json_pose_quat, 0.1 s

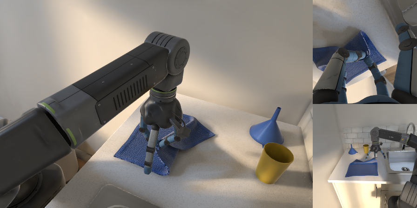R 224 -372 1012, 0 0 -100, -12 99 0, 0, tips 0 -9 142, 90 0 145, 0 7 141, -90 0 145. Camera -148 -508 1414, 76 31 -57, 41 -91 5
{"arm": {"position": [0.224, -0.372, 1.012], "rotation": [0.001, 0.060, -0.998, 0.002], "gripper": 0.000, "thumb": [0.000, -0.009, 0.142], "index": [0.090, 0.000, 0.145], "middle": [0.000, 0.007, 0.141], "ring": [-0.090, 0.000, 0.145]}}

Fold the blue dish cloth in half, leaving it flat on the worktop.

{"arm": {"position": [0.215, -0.325, 0.996], "rotation": [-0.002, 0.047, -0.999, -0.001], "thumb": [0.000, 0.011, 0.127], "index": [0.089, 0.000, 0.145], "middle": [0.000, -0.022, 0.116], "ring": [-0.089, 0.000, 0.145]}}
